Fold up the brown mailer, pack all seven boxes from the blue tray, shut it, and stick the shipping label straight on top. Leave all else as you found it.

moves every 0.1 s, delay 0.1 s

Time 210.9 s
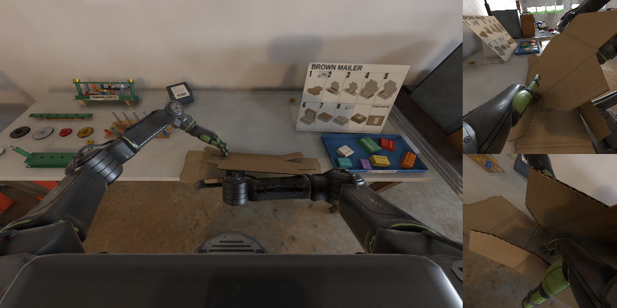C555 R499644318500600505506495600096t515488623i521605624m504606625r487607622l472603603e575601293 L480633341517581444403505478000t556396574i521394624m505393627r487393622l471396602e414587300 E500555

L502498500486491497500m504500498
Rm501504501 L502497501487490497500m500499498
L502495502487489497500m495500498
L502494503487488498500m494500499
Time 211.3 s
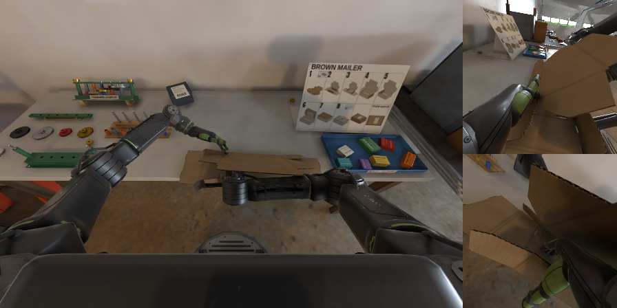C555 R499644318500600505506495600096t515488623i521605624m504607625r487607622l472603603e575601293 L481631341530567432407504463000t556396574i521394624m508393624r487393622l471396602e415590299 E500555

L502495504487488499500m494500501
L503495505487488499500i501500500m495502503
L503495505488488499500m497504503
L503495504488488499500m501504503
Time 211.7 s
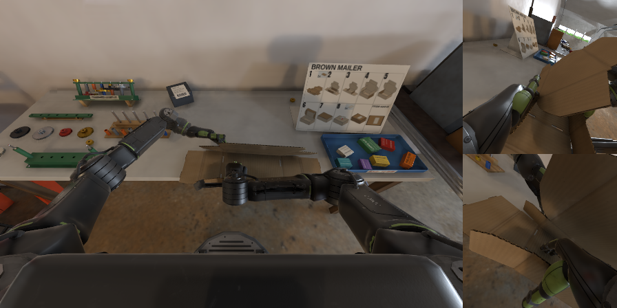C555 R499644318500600505506495600096t515488623i521605624m504606625r487607622l472603603e575601293 L482628342544553428416497446000t556396574i521395624m501394626r487393622l471396602e413591297 E500555

L503495505488488500500i500499500m504503502e493500496
L504495506487488501500m507501500e493499497
L505495507487489501500m507497497
Rt500499500 L504496507488489501500m506495496
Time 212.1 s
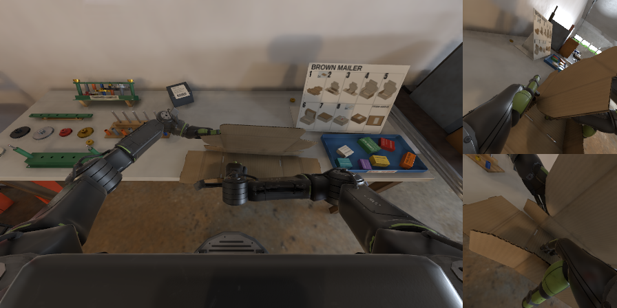C555 R499644318500600505506495600096t515488623i521605624m504606625r487607622l472603603e575601293 L484626344557539428427485434000t556396574i522394624m506396627r487393622l471396602e411592295 E500555

Rm500504500 L504495508488489502500m500495496
L504496509487489503500m496499500
Rt500501500 L505496510486491503500m495501501
L505496511485492504500m497502502
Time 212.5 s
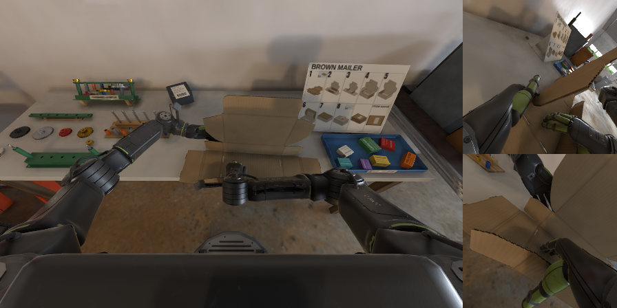C555 R499644318500600505506495600096t515487623i521605624m504608625r487607622l472603603e575601293 L486624348567529431437472427000t556396574i522394624m507391623r487393622l471396602e410591295 E500555

L505496513485493505500
Rm501501501 L503498514485494505500
Rm501500501 L498500513489496504500
Rm501499501 L488503509498498502500
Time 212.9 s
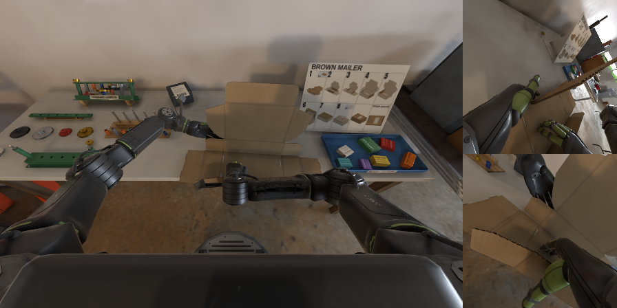C555 R499644318500600505506495600096t515488623i521605624m504609625r487607622l472603603e575601293 L487622354573517434449450431000t556396574i522394624m504393625r487393622l471396602e415588299 E500555

L478505506508500500500
L473507504513501499500
Rm500498502 L473507504515502499500
Rt500501500 L475507503514502499500e491499496
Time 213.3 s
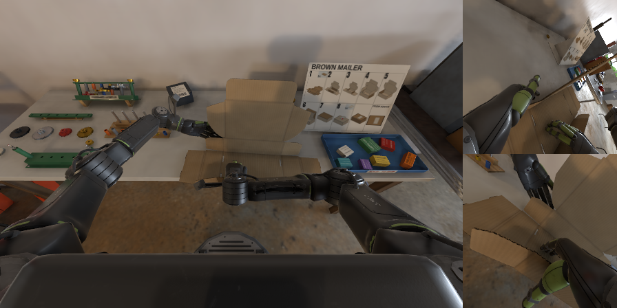C555 R499644318500600505506495600096t515488623i521605624m504609625r487607622l472603603e575601293 L478625357573525436449458425000t556396574i522394624m504393625r487393622l471396602e411589297 E500555

L478507502513502499500e492499496
Rt500499500m500497502 L482506501510502499500
Rt500498499 L489503501506501499500
Rt500496498 L495501501503500500500
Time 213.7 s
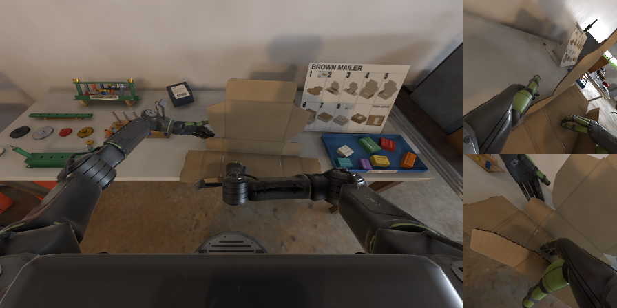C555 R499644318500600505506495600096t515488623i521605624m504608625r487607622l472603603e575601293 L469628358571535439446473421000t556396574i522394624m504393625r487393622l471396602e409589296 E500555

Rt500499500m501496502
Rt500501501
Rt500502501
hold
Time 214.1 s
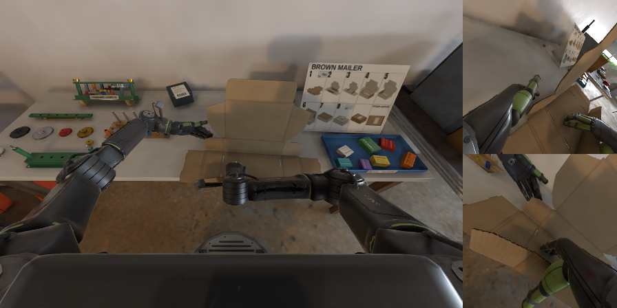C555 R499644318500600505506495600096t515486622i521605624m504608625r487607622l472603603e575601293 L468628358571536440446474420000t556396574i522394624m504393625r487393622l471396602e409589296 E500555

Rt500501500m500496501
Rm500495501
L501499500
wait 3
Rm500495502
Rm500494502
Rt501500500
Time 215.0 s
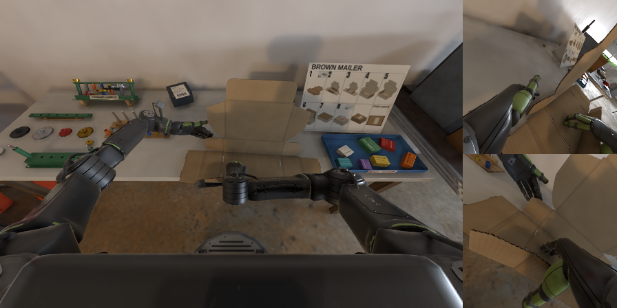C555 R499644318500600505506495600096t516489623i521605624m504607625r487607622l472603603e575601293 L468628358571536440446474420000t556396574i522394624m504393625r487393622l471396602e409589296 E500555

hold
Rm501494503
hold
Rt500501500
Rt500502500m500493502
Rt499500500
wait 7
Rt501500500
Rt501501500
hold
Rt500501500
Rt500503500
Rt500503501
Rt500503501
hold
hold
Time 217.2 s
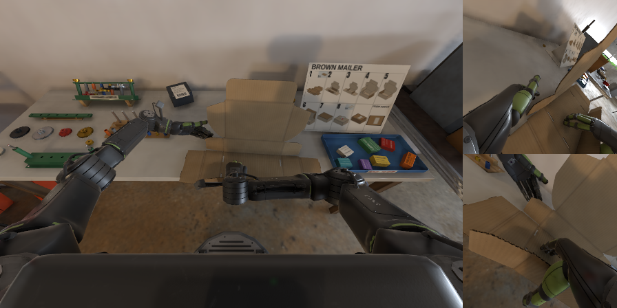C555 R499644318500600505506495600096t516493624i521605624m504607625r487607622l472603603e575601293 L468628358571536440446474420000t556396574i522394624m504393625r487393622l471396602e409589296 E500555

Rm500493502
hold
Rt500499500
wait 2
R502502496
R502496495
R505491494t500497500m500492501
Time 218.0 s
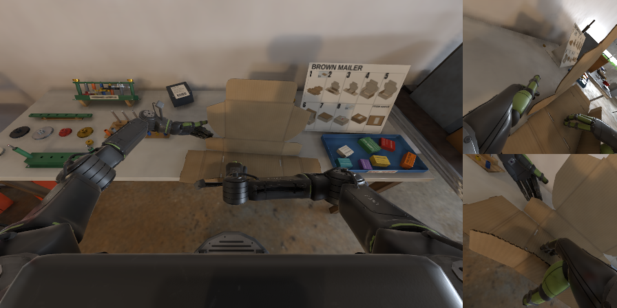C555 R500643317500600503506497600096t516492624i521605624m504604626r487607622l472603603e575601292 L468628358571536440446474420000t556396574i522394624m504393625r487393622l471396602e409589295 E500555

R509487494t500496499
R515488495498500500500m500504499e514492502
R520491496498501500500m500506499
R524494497498501500500
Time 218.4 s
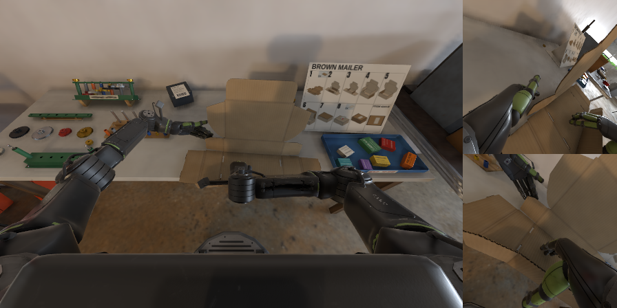C555 R505639315500600501506499600096t516488623i521605624m504604626r487607622l472603603e581598292 L468628358571536440446474420000t556396574i522394624m504393625r487393622l471396602e409588295 E500555

R525497497498501500500m500503499
R525498498498501500500
R524498498498502500500
R525499498497502500500
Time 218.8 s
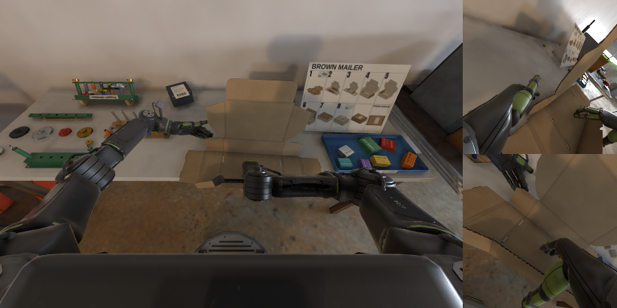C555 R516638314500600498508502600096t516488623i521605624m504607625r487607622l472603603e591596288 L468628358571536440446474420000t556396574i522394624m504393625r487393622l471396602e408588295 E500555

R524500499e524489491
R522503500499501500500e522489491
R518506501499501500500e518493491
R513508501
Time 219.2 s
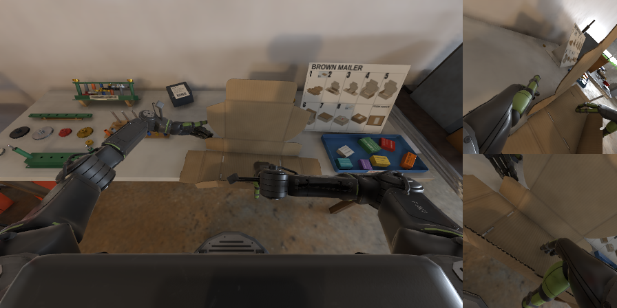C555 R525640314500600495510505599096t516488623i521605624m504607625r487607622l472603603e600592284 L468628358571536440446474420000t556396574i522394624m504393625r487393622l471396602e408589295 E500555

R508509502
R503509502
R501509501
R500509499t499500500
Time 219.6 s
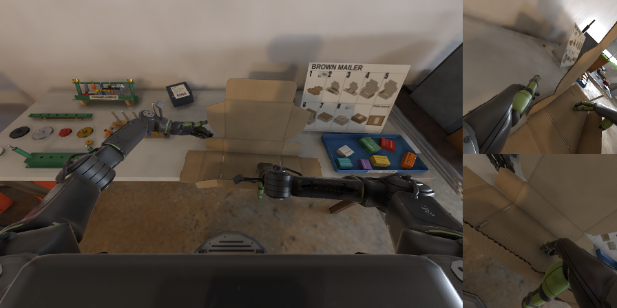C555 R527642316500600495510505599096t516488623i521605624m504606625r487607622l472603603e602592283 L468628358571536440446474420000t556396574i522394624m504393625r487393622l471396602e408589295 E500555

R501510499499500500500
R501510499
hold
Rt500501500m501502502
